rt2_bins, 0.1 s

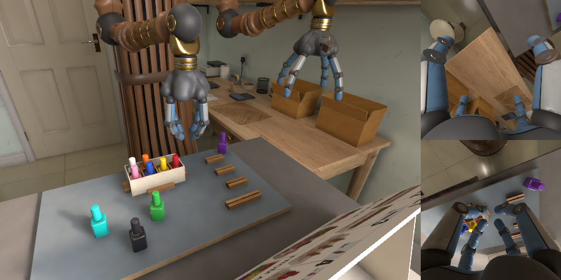R 501 -203 132, 0 -1 -100, 97 25 0, 30, tips 0 -25 179, 25 0 179, 0 25 179, -25 0 179. L 599 222 218, 0 -1 -100, 0 -100 1, 195, tips 0 110 179, 110 0 179, 0 -110 179, -110 0 179. Camera 1020 -528 445, -68 54 -49, 61 79 2

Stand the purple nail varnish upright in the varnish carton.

0 129 138 128 129 129 120 215 128 128 128 128 128 128 128 128 128 128 128 128 128 128 128 128 128 128 0 128 128 128 128 128 128 128 128 128 128 128 128
